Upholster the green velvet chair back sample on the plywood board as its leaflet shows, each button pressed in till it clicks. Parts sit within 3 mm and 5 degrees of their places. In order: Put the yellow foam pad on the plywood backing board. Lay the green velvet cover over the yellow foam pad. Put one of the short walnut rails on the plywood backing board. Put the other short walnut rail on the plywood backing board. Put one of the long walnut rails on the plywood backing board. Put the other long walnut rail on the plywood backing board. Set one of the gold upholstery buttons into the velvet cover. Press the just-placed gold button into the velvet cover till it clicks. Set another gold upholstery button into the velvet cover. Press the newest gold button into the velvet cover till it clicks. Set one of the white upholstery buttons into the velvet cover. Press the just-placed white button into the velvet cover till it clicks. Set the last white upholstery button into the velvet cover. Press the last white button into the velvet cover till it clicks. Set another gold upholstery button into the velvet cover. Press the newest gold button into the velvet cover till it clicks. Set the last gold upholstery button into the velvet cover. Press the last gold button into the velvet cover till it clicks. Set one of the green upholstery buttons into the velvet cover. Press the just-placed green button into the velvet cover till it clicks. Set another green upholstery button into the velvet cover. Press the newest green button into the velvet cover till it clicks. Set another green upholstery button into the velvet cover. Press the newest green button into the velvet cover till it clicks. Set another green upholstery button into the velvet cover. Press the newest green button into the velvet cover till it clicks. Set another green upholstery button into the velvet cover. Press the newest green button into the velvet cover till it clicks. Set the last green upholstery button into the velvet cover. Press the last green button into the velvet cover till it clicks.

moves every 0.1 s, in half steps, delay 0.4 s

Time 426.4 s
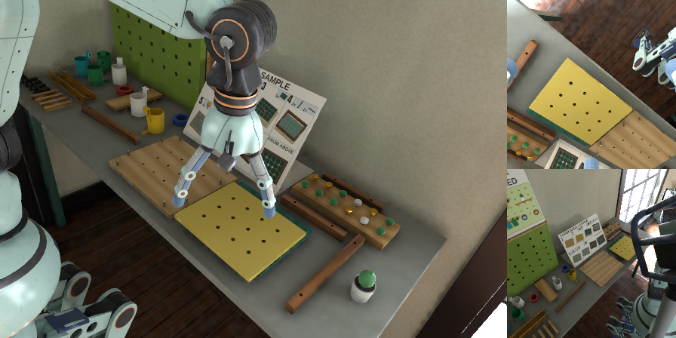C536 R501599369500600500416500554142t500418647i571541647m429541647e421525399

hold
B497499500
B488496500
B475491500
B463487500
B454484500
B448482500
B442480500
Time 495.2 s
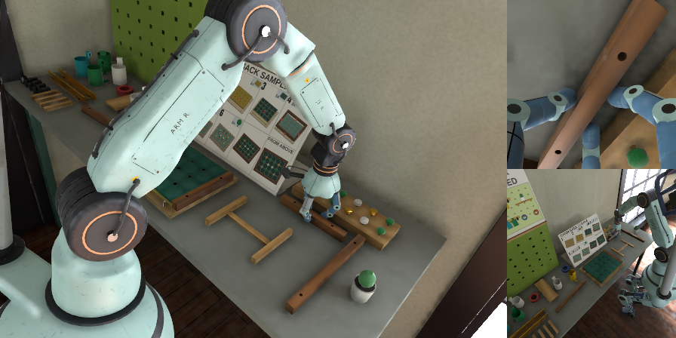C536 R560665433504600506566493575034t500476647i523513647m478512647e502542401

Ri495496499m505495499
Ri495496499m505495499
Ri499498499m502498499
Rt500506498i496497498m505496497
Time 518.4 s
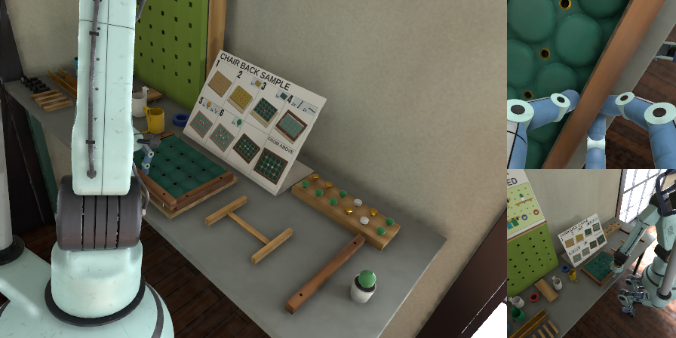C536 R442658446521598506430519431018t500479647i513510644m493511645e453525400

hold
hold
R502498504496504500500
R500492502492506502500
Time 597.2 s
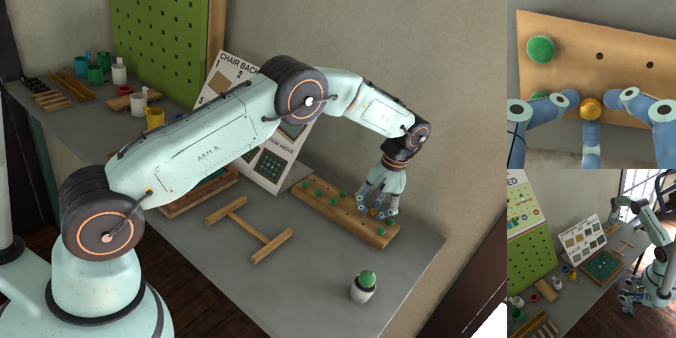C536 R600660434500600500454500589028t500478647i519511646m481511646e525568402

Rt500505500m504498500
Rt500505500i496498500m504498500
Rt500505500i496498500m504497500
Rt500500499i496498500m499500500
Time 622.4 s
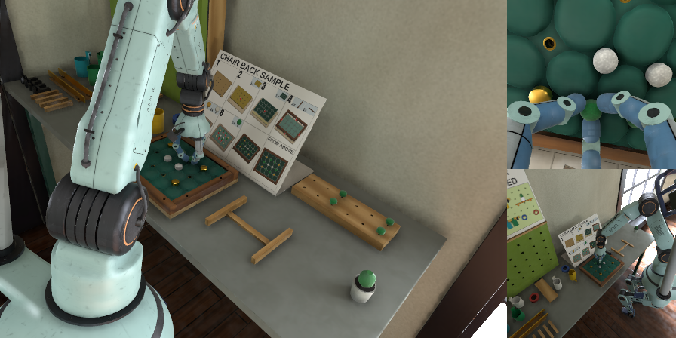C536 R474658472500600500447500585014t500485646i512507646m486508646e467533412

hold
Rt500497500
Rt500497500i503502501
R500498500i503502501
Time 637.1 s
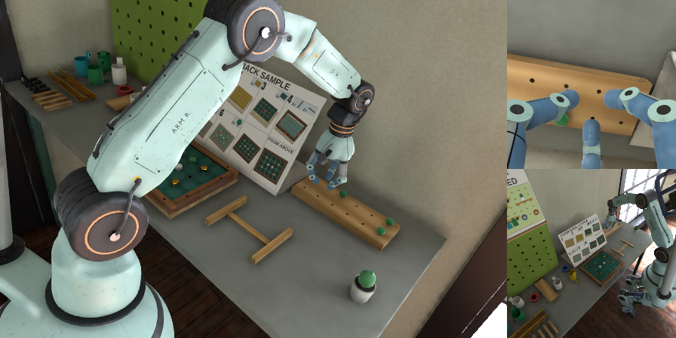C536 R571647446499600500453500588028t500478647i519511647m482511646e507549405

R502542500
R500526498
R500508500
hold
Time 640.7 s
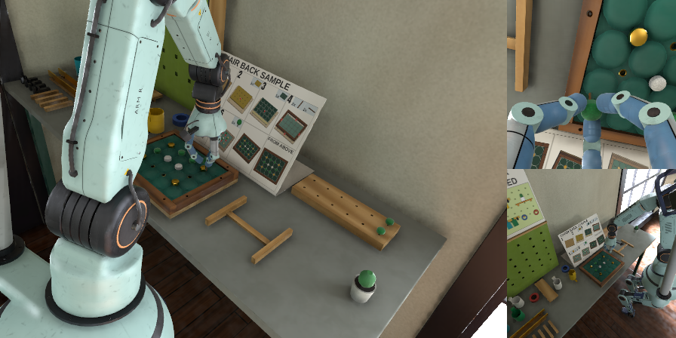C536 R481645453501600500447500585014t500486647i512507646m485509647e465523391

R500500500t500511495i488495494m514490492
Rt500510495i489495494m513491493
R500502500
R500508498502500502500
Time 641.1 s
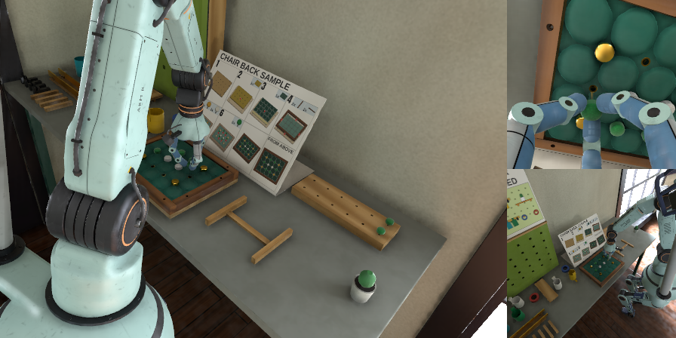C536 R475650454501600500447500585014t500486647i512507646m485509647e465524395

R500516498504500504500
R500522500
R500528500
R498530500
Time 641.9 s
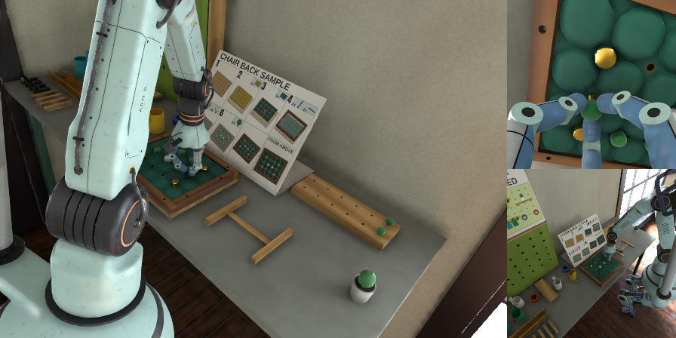C536 R475656454498600502447498585014t500486647i512507646m485509647e466526399

hold
Rt500508496i491496495m511492494
Rt500503499i497498499m504497498
Rt500499500i501501500m499500500
Rt500497500i503502500m497502500
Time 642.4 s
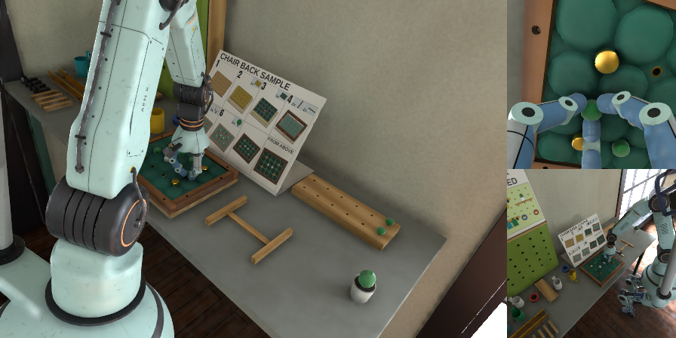C536 R475658454498600502447497585015t500486647i512508646m485509647e467527400

Rt500495500i504503500m496502500
Rt500492500i506503500m495503499
Rt500491500i504502500m498501499
Rt500492500
R500500500t500493501m501499500
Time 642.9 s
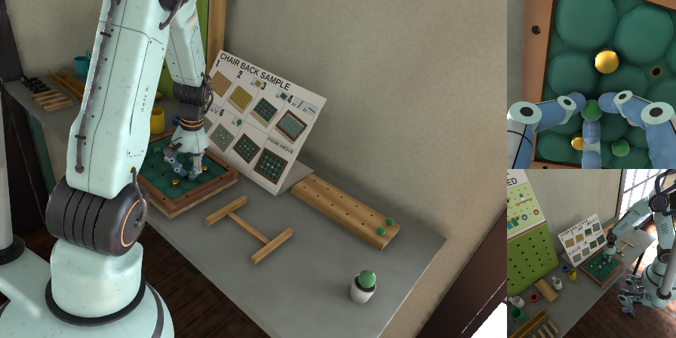C536 R475658454498600502447497585020t500484647i515509646m482510647e467527400

R498488504t500494501
R496478510t500499500i497498499m504498498
R490484520498500498500t500509497i491494496m510495495
R486498528t500515495i485490492m516491492
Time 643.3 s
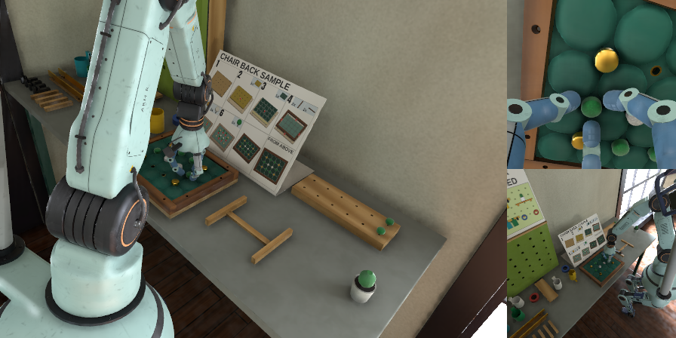C536 R475658454498600502447498585028t500478645i518511646m480512647e467527400

R488512520498500498500t500499500i500499500m500500501
R496516508t500495503i508505504m492504504
R500512500m489506505
hold
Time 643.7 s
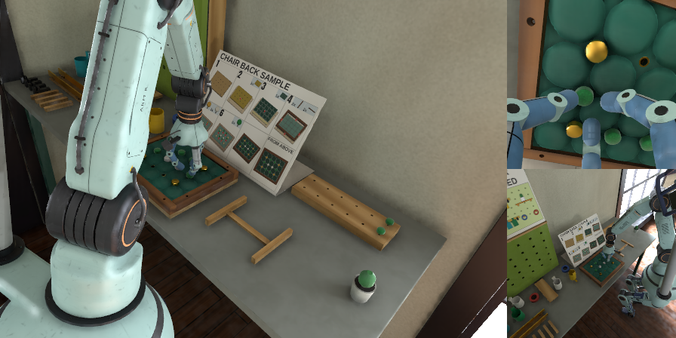C536 R473655458499600501447499585013t500483644i511506643m488507643e466527401

Rt500494504
Rt500493504
R500502500t500492504
R502476498t500491504
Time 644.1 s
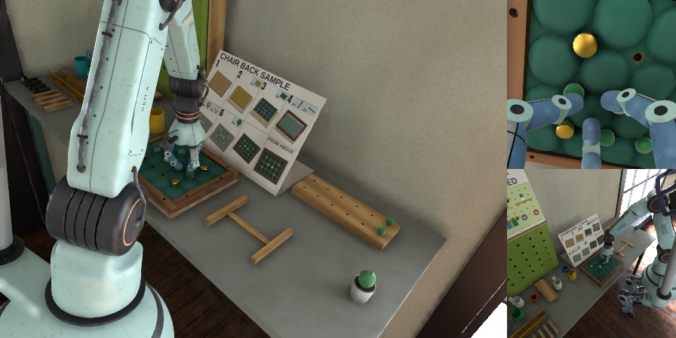C536 R473657459500600500447500585024t500483644i518511646m482511646e466528403

R512448494t500490504
R546450485t500499500
R580470473t500503499
R599488470498502500500t500504498
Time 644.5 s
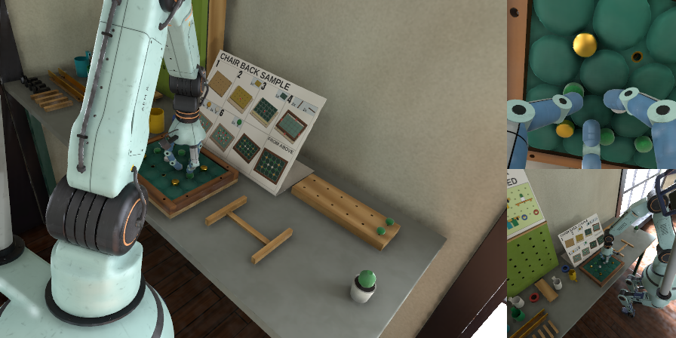C536 R473655459500600500447500585029t500477647i519511647m481511646e465527401

R603498468
R605500464500502498500
R605498464500502498500
R603500466
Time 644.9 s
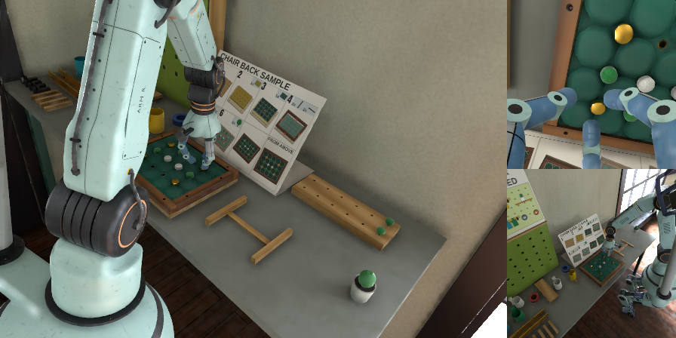C536 R487647454499600500447499585029t500477647i519511647m481511646e467524394

R603502466498502498500
R605502468
R605504470500502498500
R607502468500504498500
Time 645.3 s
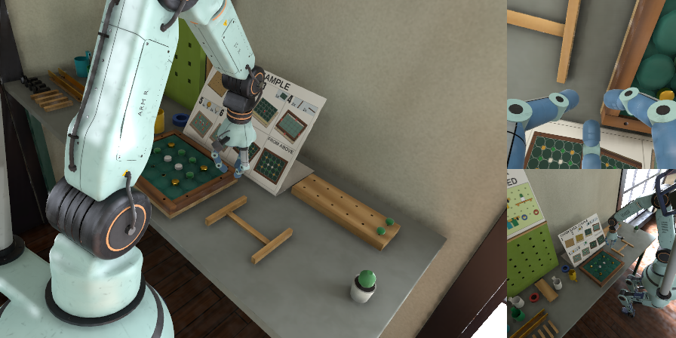C536 R510647446499600501448499586028t500478647i519511647m481511646e473525394

R605502466
R605502468
R607502470498502498500
R607504468
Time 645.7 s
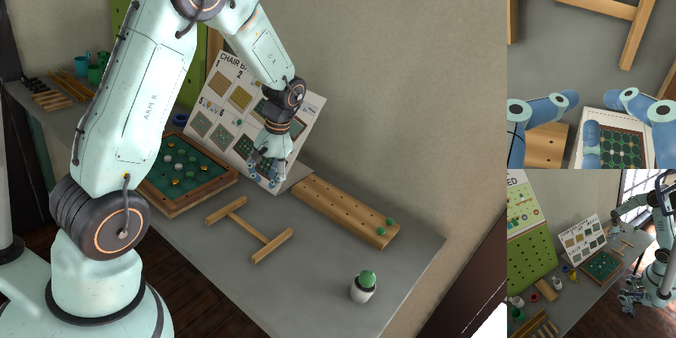C536 R533647439499600501450499587028t500478647i519511647m481511646e482529396

R607504466500502498500
R605500466
R603498466500502498500
R603500466500504498500
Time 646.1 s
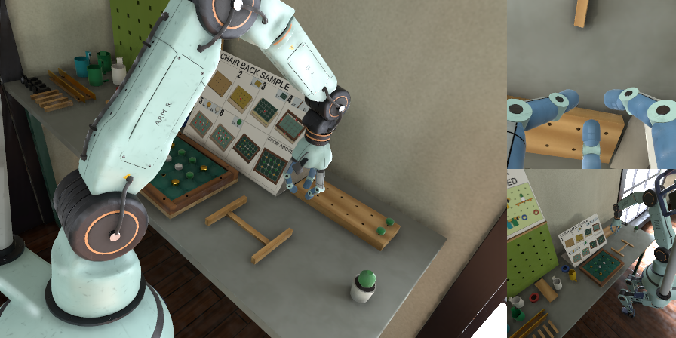C536 R553647433499600500451500587028t500478647i519511647m481511646e491533397

R603502466
R601506466500502500500
R593512466
R566532475500502498500
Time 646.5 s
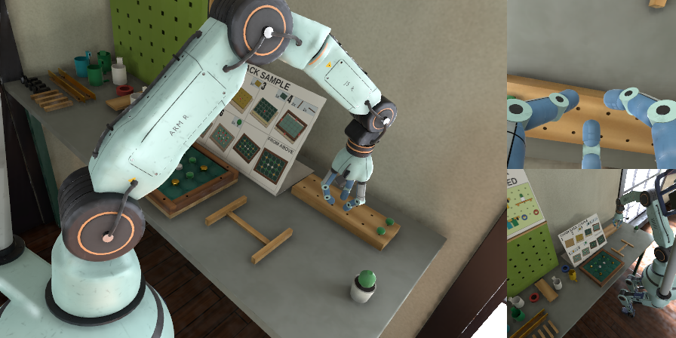C536 R579647424500600500453499588028t500478647i519511647m481511646e508544396

R538550489
R516554496
R506546498
R500526500
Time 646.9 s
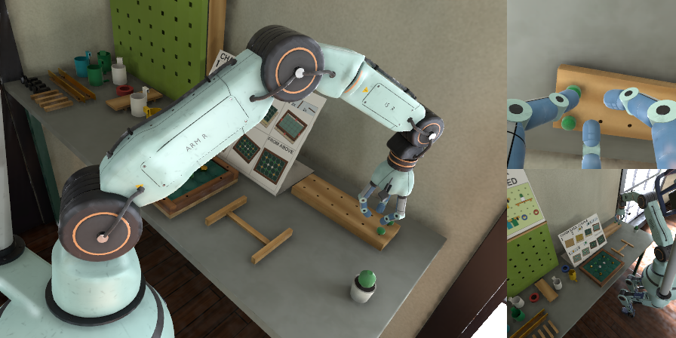C536 R598651417499600500454499589028t500478647i519511647m481511646e521556394

hold
R498500500
hold
Rt500505500i495497500m504498500
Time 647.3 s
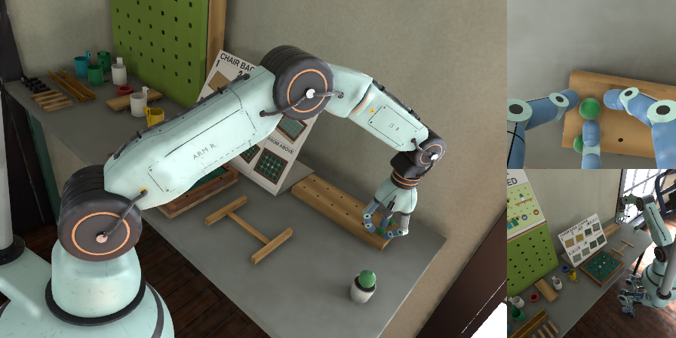C536 R600660417500600500454500589028t500478647i519511647m481511646e525561394

hold
Rt500505500m504498500
Rt500505500i495497500m504498500
R500496500t500503500i495497500m500499500
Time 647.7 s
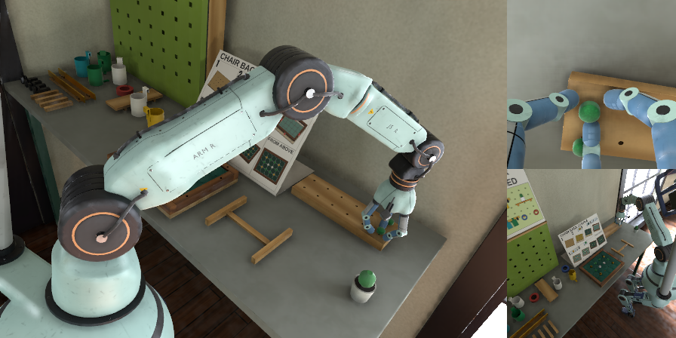C536 R600660417500600500454500589028t500478647i519511647m481511646e524561394

R502474500t500499500i495497500
R500450502t500504498i496497497m505497497
R486434506t500509496i491495494m512494494
R466430509t500512495i490494493m514493493
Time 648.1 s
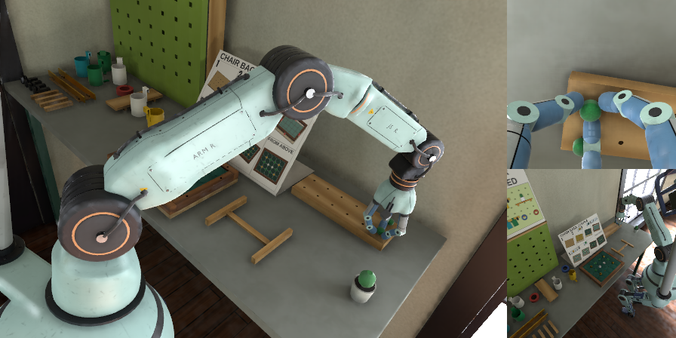C536 R600660417500600500454500589018t500483647i513508647m484510647e524561394

R436456519500498500500
R410484526m512492494
R397498530m512491494
R396500528498498502500t500511495i488493493m514490493
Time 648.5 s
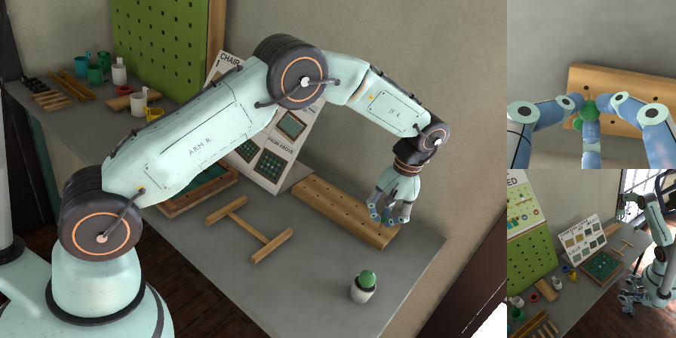C536 R597647418500600501454500589015t500484647i512507646m485509646e519553393

R398500526t500512494i486492492m515489492
R400500528500498502500t500513493i485492491m516489490
R399498530
R399498532500498502500i486492491
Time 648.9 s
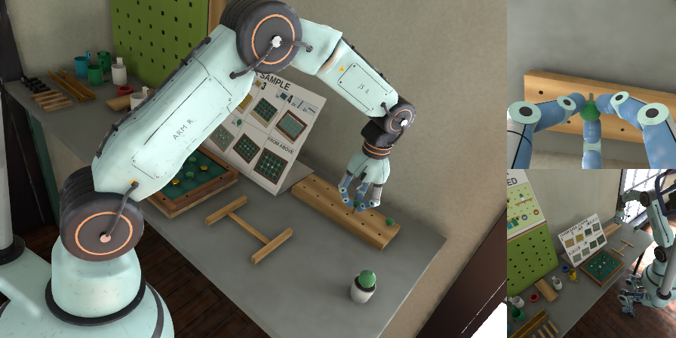C536 R576645424501600500453500588015t500484647i511507646m485509646e504541395

R397498532m516489491
R399498530
R402498528500498502500
R400500528
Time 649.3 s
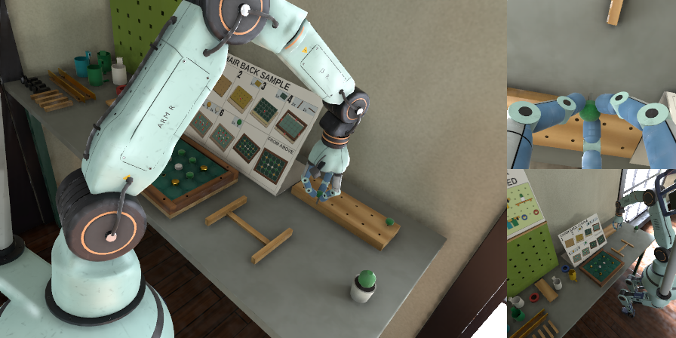C536 R553645431501600500452500588014t500485646i511507646m485509646e491532395

R402500528500498502500
R400500526
R400502528502498502500
R401502530
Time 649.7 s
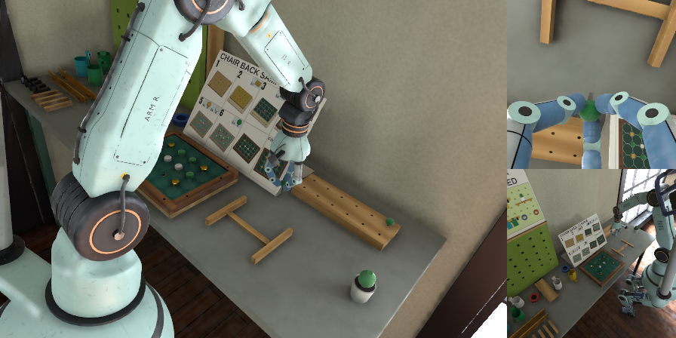C536 R531645437501600500451500587014t500485646i511506646m485509647e480527394

R401500532500498502500
R399500532
R399500532500498502500
R399500532
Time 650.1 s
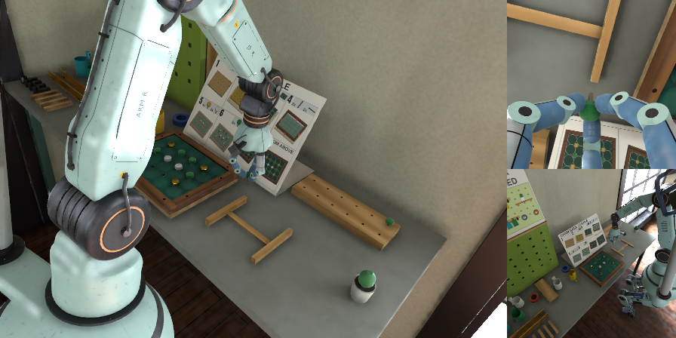C536 R509645443500600500450500587014t500485646i511506646m485509647e471524391

R399500532502498502500i486493492m516488490
R397500534
R397498534500498502500
R397498532500498502500
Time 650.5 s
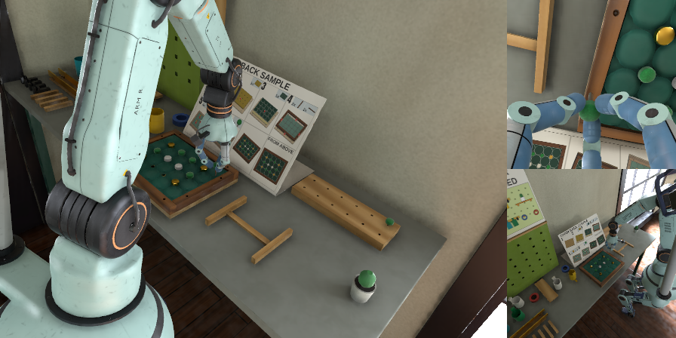C536 R490645449501600500449501586014t500485646i511506646m485509647e467523390

R399500532500498502500
R403506530
R426522523
R456536513
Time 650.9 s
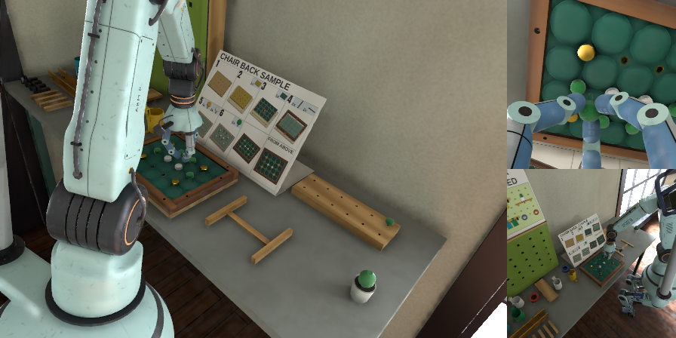C536 R465645457501600500448501585014t500485646i511507646m485509647e463523393

R480526508
hold
R500502500
hold
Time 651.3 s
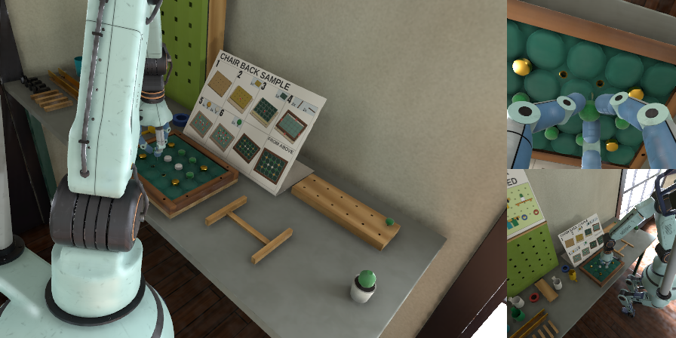C536 R449649462501600500447501585014t500485646i511507646m485509647e459526400

R500500500500498500500
R498504498502498496500t499513494i487493493
R496506498504500490500
R496506498
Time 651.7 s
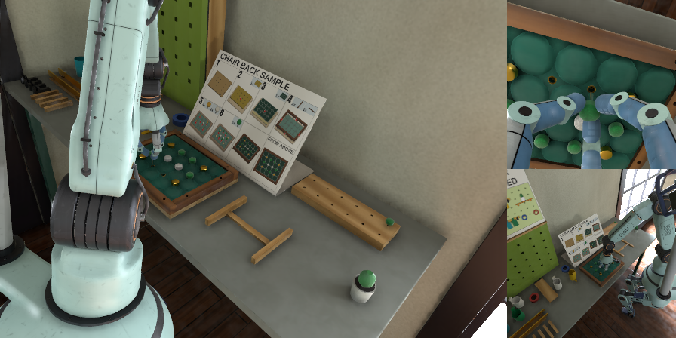C536 R448650462500600500447500585014t500485646i511507646m485509647e459526401

R498504500
R500508500
R500514500
R500520500
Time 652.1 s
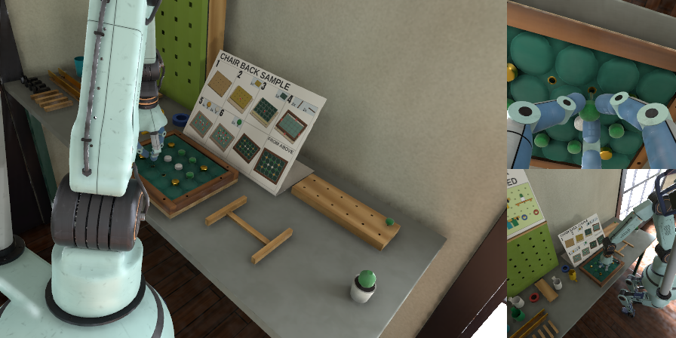C536 R448651462505600502447501585014t500485646i511506646m485509647e458526402

R502522500
R502524500
R500522500
R500512500t499513493i488494493
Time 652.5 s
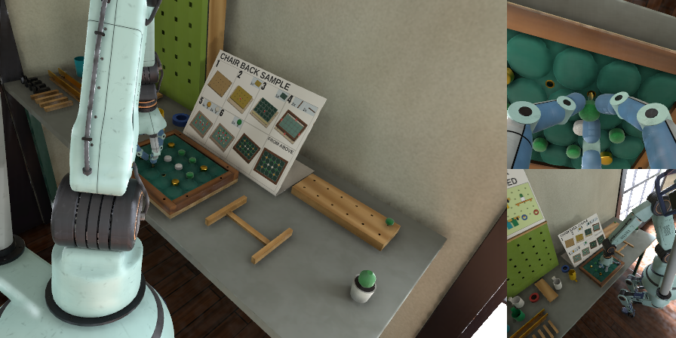C536 R448654462505600502447501585014t500485646i511506646m485509647e458527404

hold
hold
Rt499510495i491495495m513490492
Rt500503499i497498499m505497498
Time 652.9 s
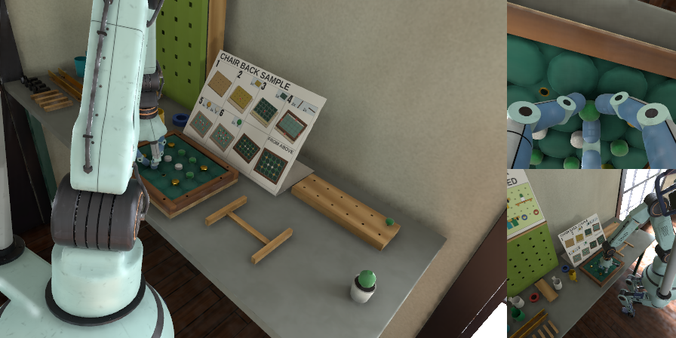C536 R448658462504600502447501585014t500485646i511507646m485509647e457529407

Rt500499500i501500500m499500500
Rt500497500i503502500m497501500
R500502500t500495500i504502500m496502500
Rt500494500i507504500m496502499
Rt500493501i508505501
Rt500493501i509505501
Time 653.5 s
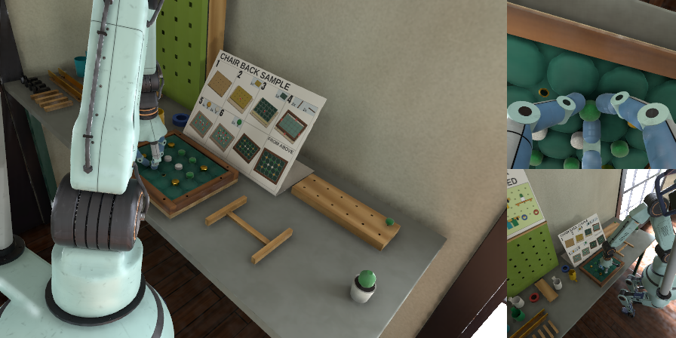C536 R448658462504600502447501585017t500484646i512507647m484510647e457529407

R500500500t500493501i509505501m501500500
R498488504t500493502i508505502
R496478508500500502500t500499501i502501501
R492486520498500506500t500509497i489494496m508495496
